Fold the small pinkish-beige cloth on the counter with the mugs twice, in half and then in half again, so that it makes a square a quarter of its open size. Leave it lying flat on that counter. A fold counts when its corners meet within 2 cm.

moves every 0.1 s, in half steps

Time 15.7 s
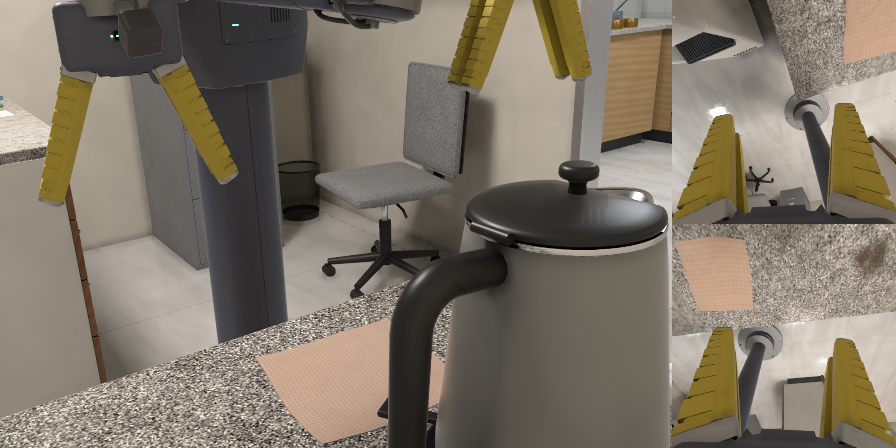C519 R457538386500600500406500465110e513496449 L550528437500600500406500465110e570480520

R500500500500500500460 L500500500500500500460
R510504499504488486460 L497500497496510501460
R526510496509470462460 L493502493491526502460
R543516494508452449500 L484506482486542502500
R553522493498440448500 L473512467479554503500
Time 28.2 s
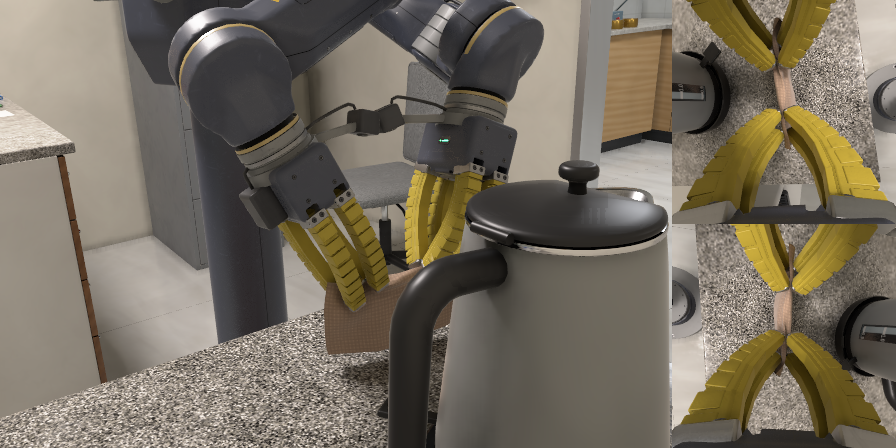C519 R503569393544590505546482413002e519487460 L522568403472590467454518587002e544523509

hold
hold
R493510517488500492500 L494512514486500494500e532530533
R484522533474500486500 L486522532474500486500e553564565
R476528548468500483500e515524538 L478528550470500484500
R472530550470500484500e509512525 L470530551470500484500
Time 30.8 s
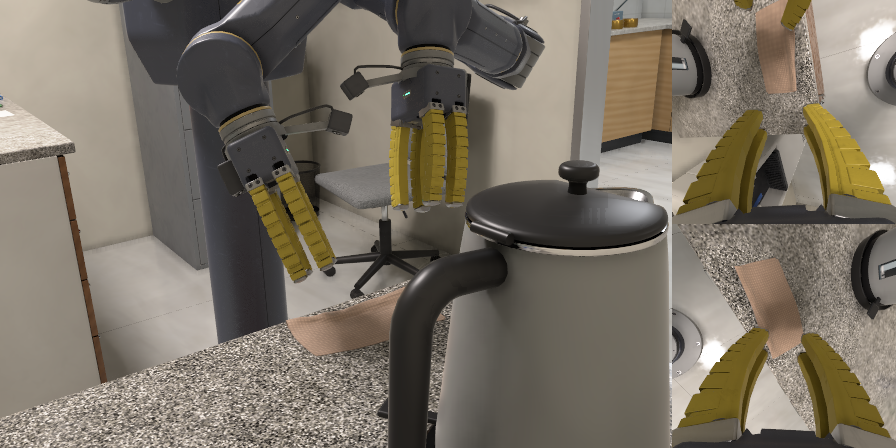C519 R491571414536588468491469405041e522465472 L525560436494592462458532585056e569529532

R512496495532564512500e476404503 L555464537534494496540
R514498495529558511500e473420494 L551470535531494496540
R516498497525550510500e472436487 L542476529530496497533
R517500498521546508500e482460492 L538480525527496497500
R517500498521544508500e493480501 L538480525524496497500
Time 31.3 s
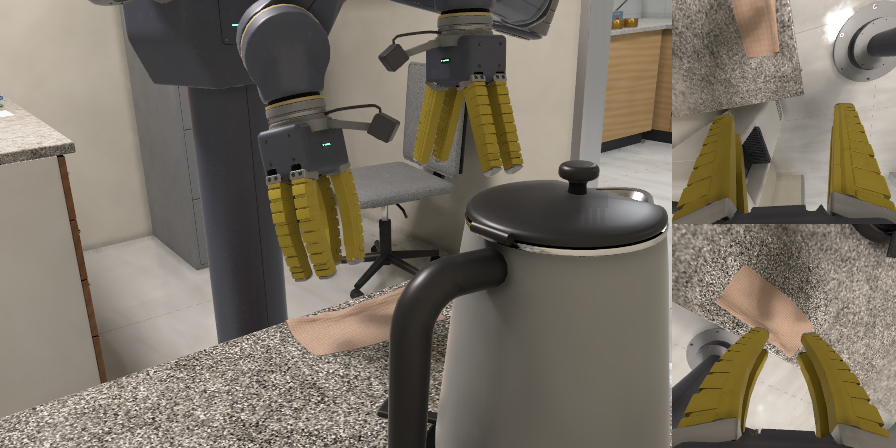C519 R496570414515596478447489416041e516446471 L537553445499599488455510589110e575509529

R520502498522544507500e499494501 L540482526520496498500
R521502497522544507500e499500499 L536484525514498498500
R524504497521544505500e508516506 L536486525511498498500
R526504499519544507500e519534515 L536488525510498499500
R527504500521544508500 L537488523
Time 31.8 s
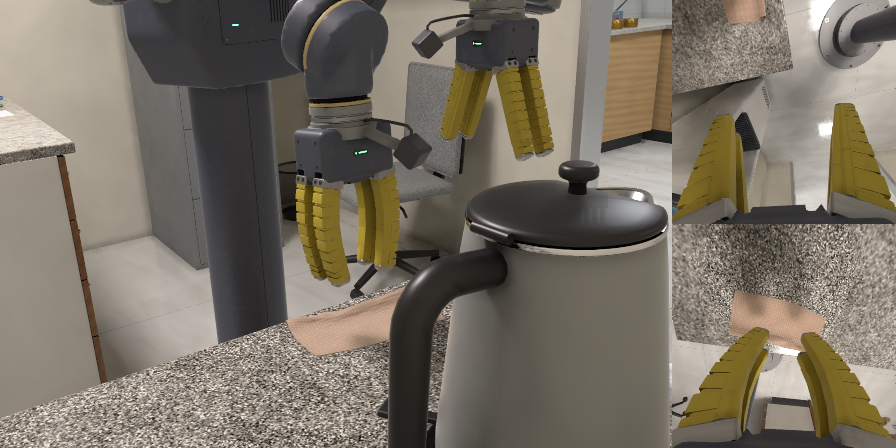C519 R502571413502600494418499442041e518448473 L548549452500600500453500588110e579500531

R524504500517536507500 L530490519
R514504498508520503500 L518494511
R507502499503506500500 L507498505
L501500501
hold
hold
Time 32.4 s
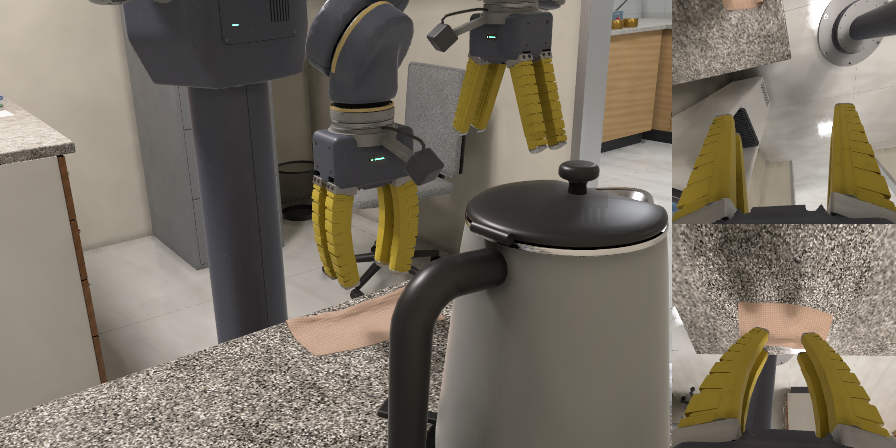C519 R505571412500600500412500453041e519452473 L551548454500600500453500588110e581499534

R499520501500504500500
R499542501500506500500
R500552500500506500500e504538483
R500550500500506500500
R497540500
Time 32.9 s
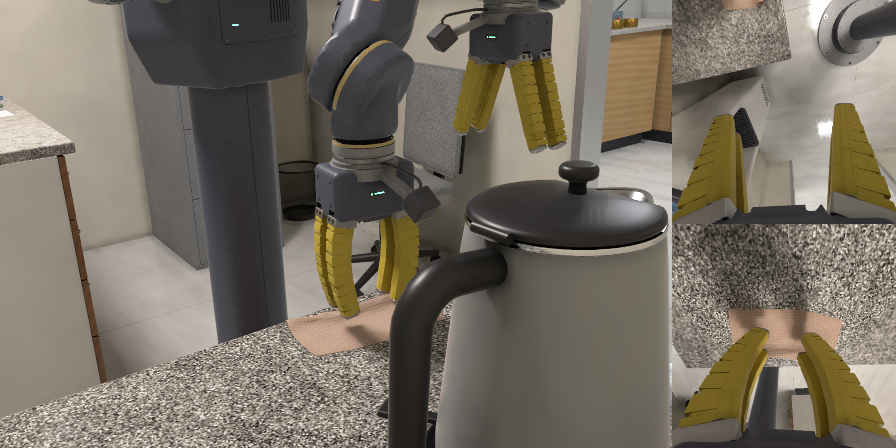C519 R505581413500600500409500458041e521460470 L551548454500600500453500588110e581499534

R500528500
R500518500
R500512500
hold
hold
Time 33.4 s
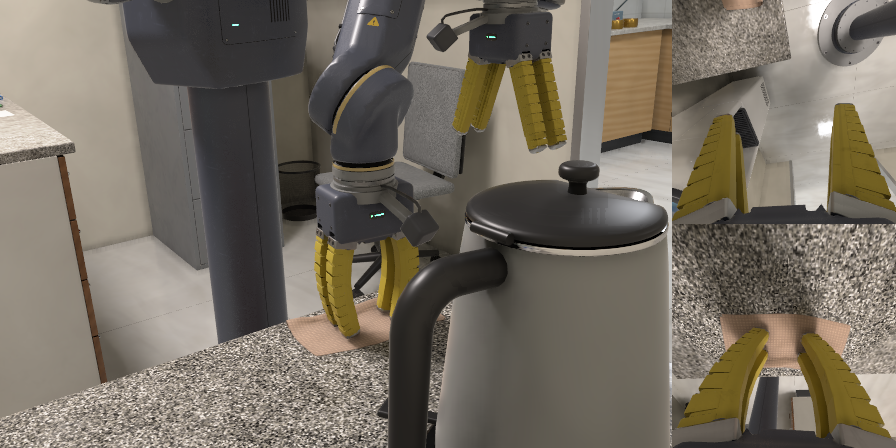C519 R505586413500600500409500458040e521464469 L551548454500600500453500588110e581499534

hold
R499504501500500500490
R499506501500500500490
R499506501500500500490
R499508501
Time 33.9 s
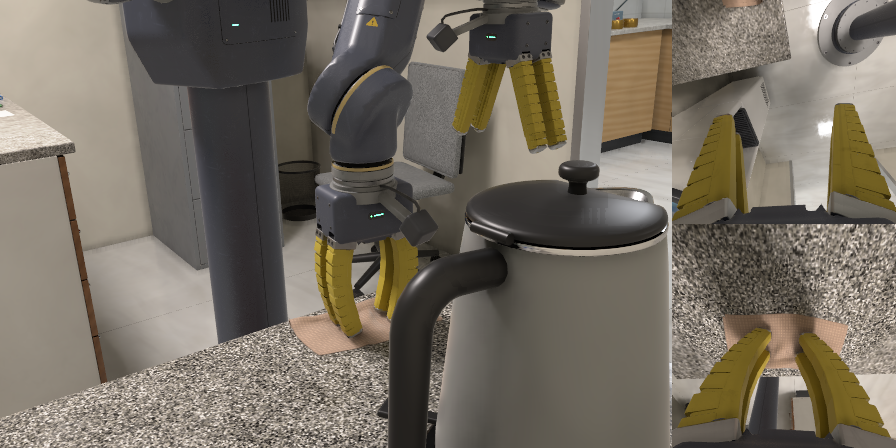C519 R505586413500600500409500458032e521464469 L551548454500600500453500588110e581499534

R499508501500500500490
R499508501500500500490
R499510501501500501490
R499510501501500501490
hold
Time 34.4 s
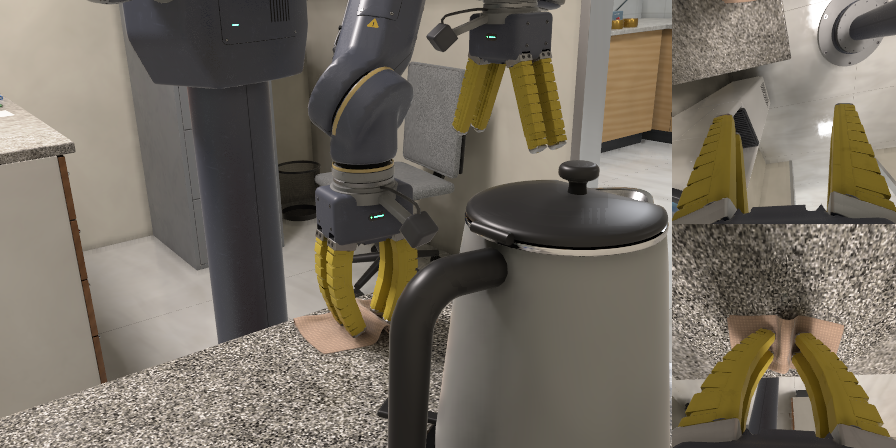C519 R505586413500600500409500458024e521464469 L551548454500600500453500588110e581499534

R500508503500500500490
R500508503500500500490
R499508501500500500490
R499508501500500500490
R499506501501500501492
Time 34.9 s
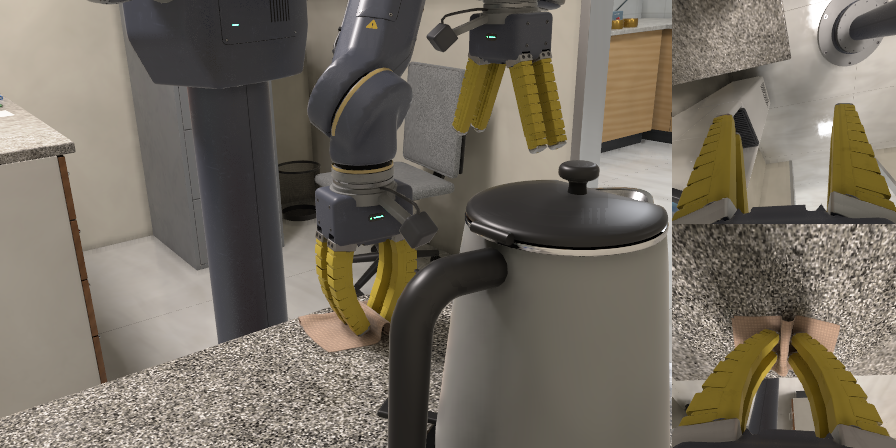C519 R505587413500600500409500458012e521464469 L551548454500600500453500588110e581499534

R499506501501500501493
hold
hold
R501488501
R504470502501500499500e493470501
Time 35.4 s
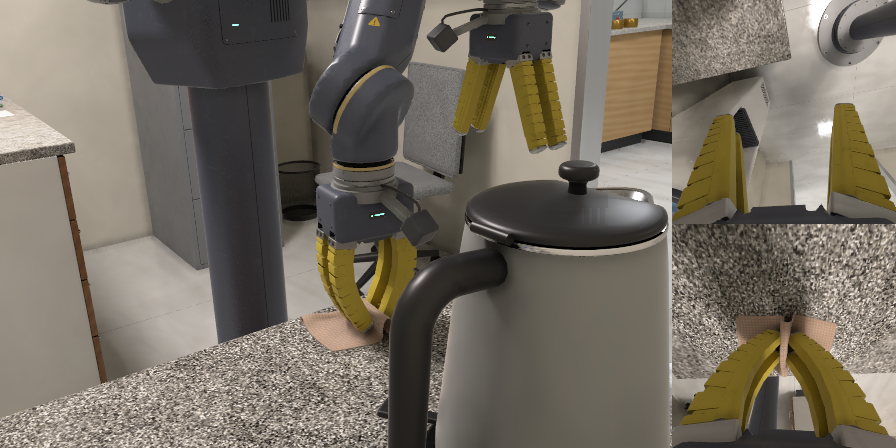C519 R505585413500600500409500458007e521464470 L551548454500600500453500588110e581499534

R515452502505500488500
R525444504510500478500
R535444506514498471500
R538450503516500467500
R531464499519500464500e456464440
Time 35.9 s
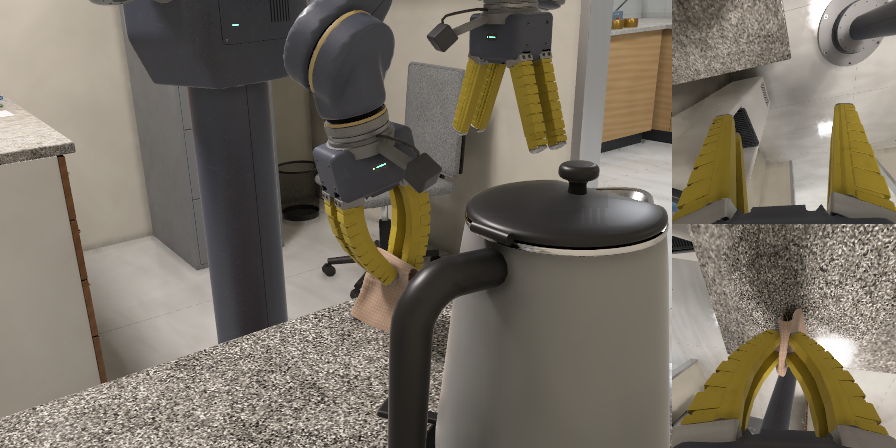C519 R513571414523597510412526459007e514448462 L551548454500600500453500588110e581499534

R519482497519500464500e462490434
R506498495517500466500e464510430
R497506494514500468500e465520432
R496504496508500479500e475516455
hold
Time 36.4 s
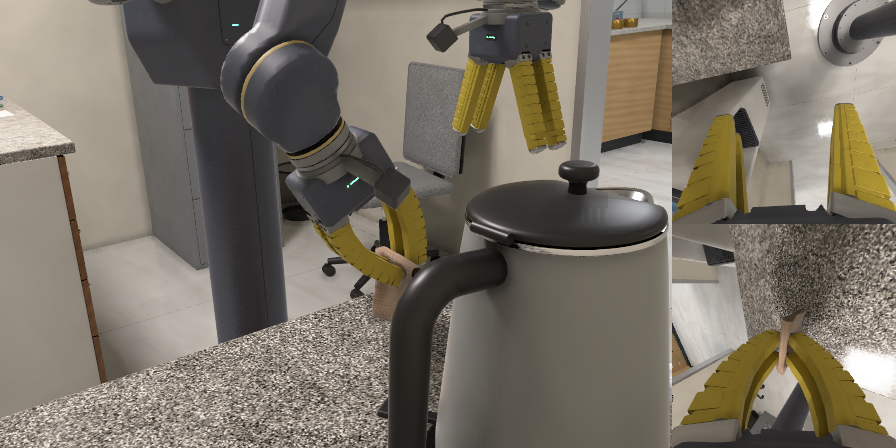C519 R514570413547586521422551464007e505449447 L551548454500600500453500588110e581499534

R499500501501500499500
hold
hold
hold
hold
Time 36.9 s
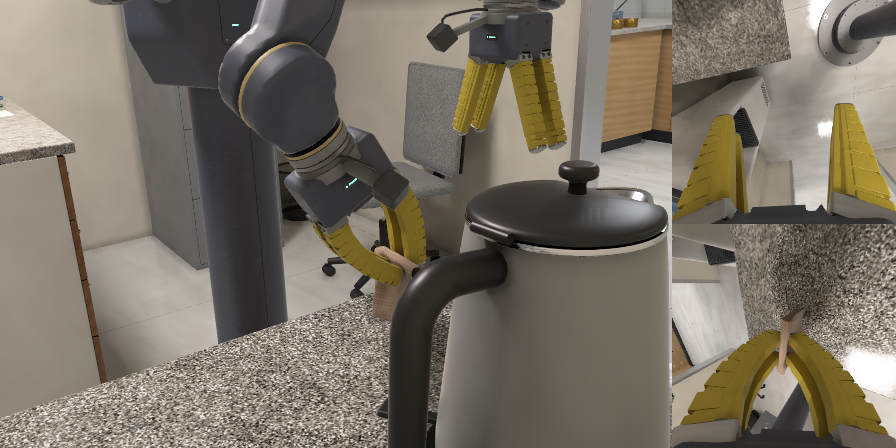C519 R514571413547586522422552464007e505449446 L551548454500600500453500588110e581499534

hold
hold
hold
hold
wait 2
R483502491505500490500e480508469
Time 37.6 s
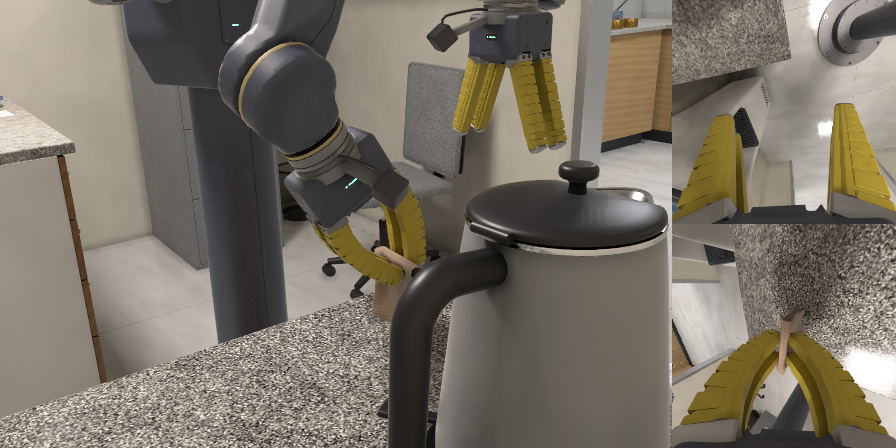C519 R514570413547585522423552464007e505449446 L551548454500600500453500588110e581499534

R466504483511500479500e457518434
R453510478513500475500e441528416
R452512476511500477500e439534420
R453518478507500483500e462542446
R454524479e487546471
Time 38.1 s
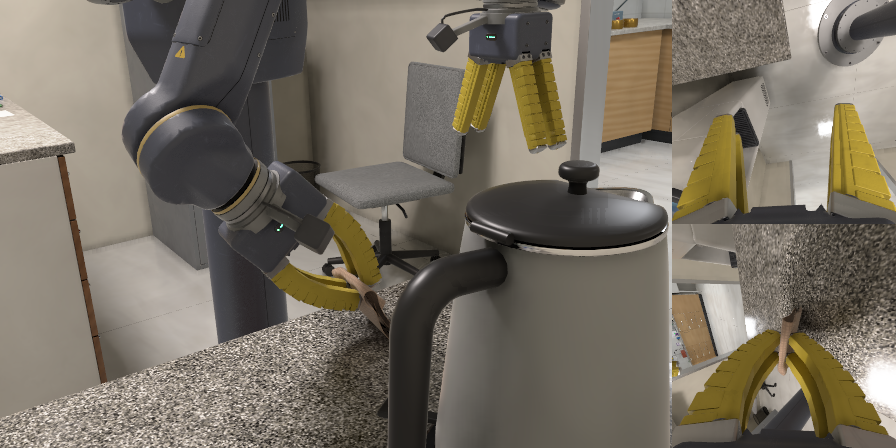C519 R501574407562573529434568469007e492457428 L551548454500600500453500588110e582499534

R461528484e502550487
R467532484e507552493
R474532486e511552498
R481526490500500500515e513546502
hold
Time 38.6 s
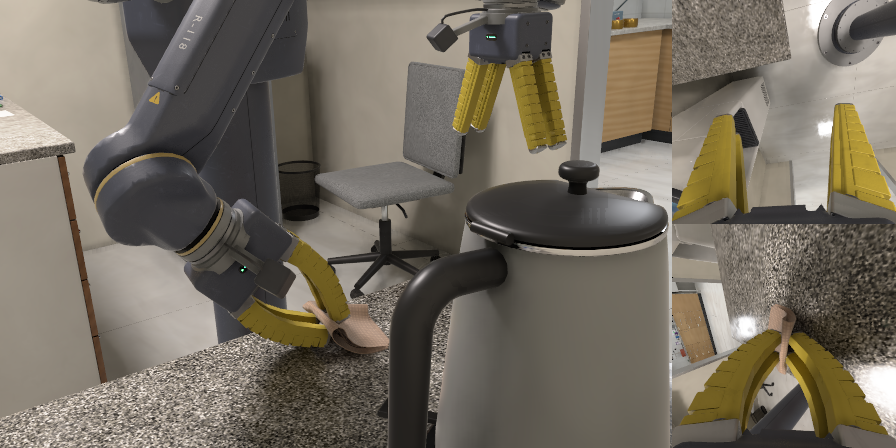C519 R493582403562573529434568469007e494471426 L551548454500600500453500588110e581499534

R499504499
hold
hold
hold
R497498500
R492490497e508504506
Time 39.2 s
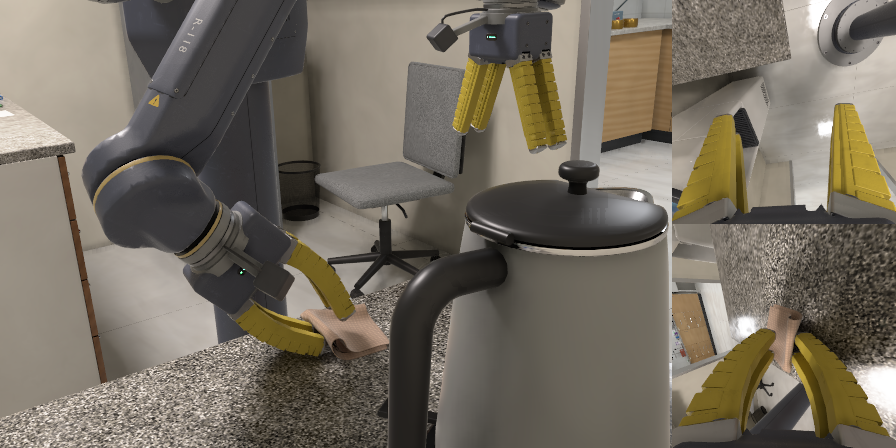C519 R493582403562573529434568469023e494472426 L551548454500600500453500588110e581499534

R486480494e514506512
R478468490e514504512
R472456487500500503500e508488509
R472452490494500514500
R473452494487500525540
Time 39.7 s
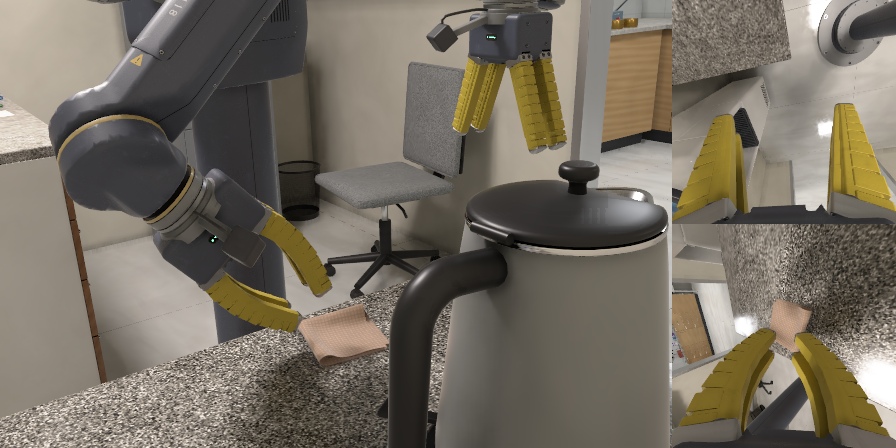C519 R487572401559576527431565467023e498470431 L551548454500600500453500588110e581499534

R477452502486500532540
R478452509486500532540
R479452516486500532540
R480454523486500532540
R483456529486500532540
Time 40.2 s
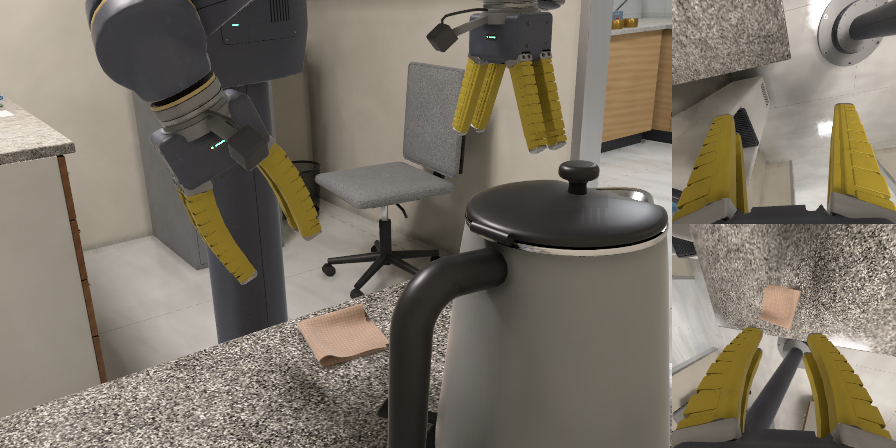C519 R481559404534593515416537461063e512464451 L551548454500600500453500588110e581499534

R484458533487500530540e545492592
R488466532490500525540
R492474526492500518533
R496486517497498511500 L500500500
R498494507
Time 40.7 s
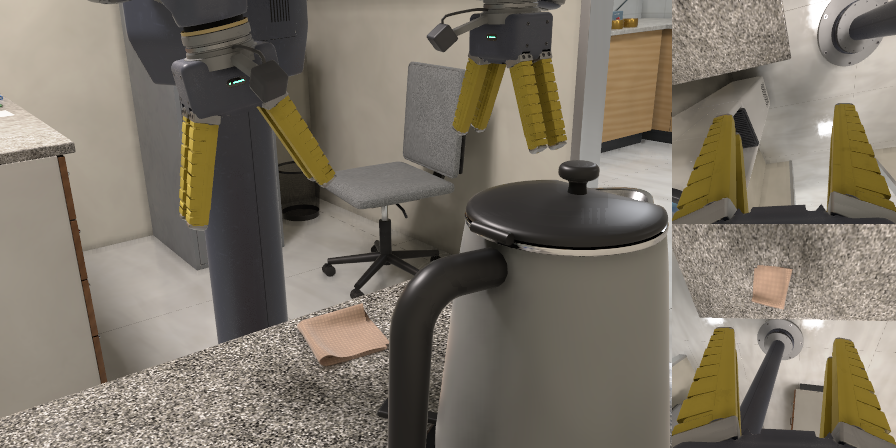C519 R478550411514599506410516458110e521463470 L551548454500600500453500588110e581499534

hold
R500500500500500500500
hold
hold
hold
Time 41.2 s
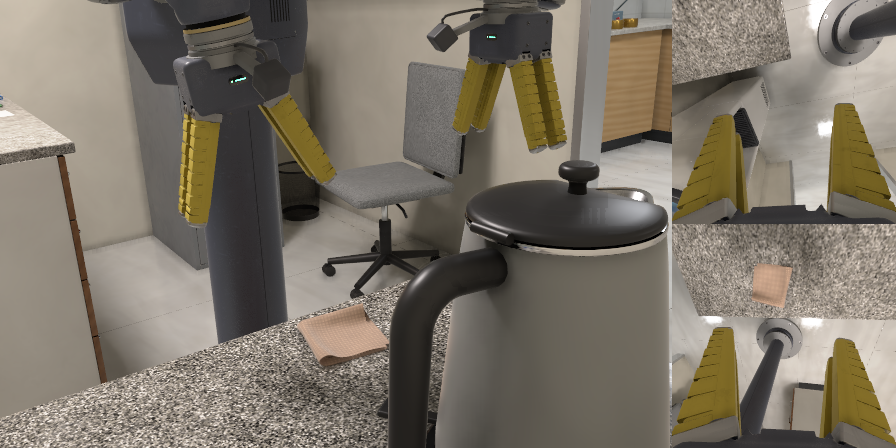C519 R478550411514599507411515458110e521463470 L551548454500600500453500588110e581499534

hold
hold
hold
hold
hold
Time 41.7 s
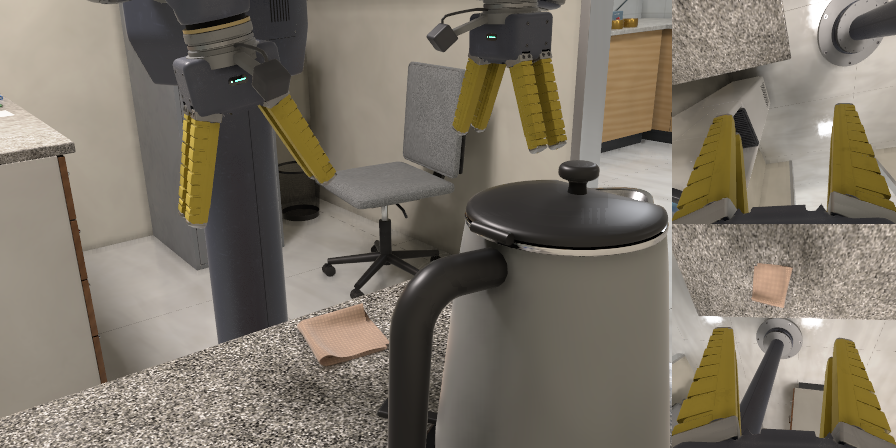C519 R478550411514599507411515458110e521463470 L551548454500600500453500588110e581499534

done
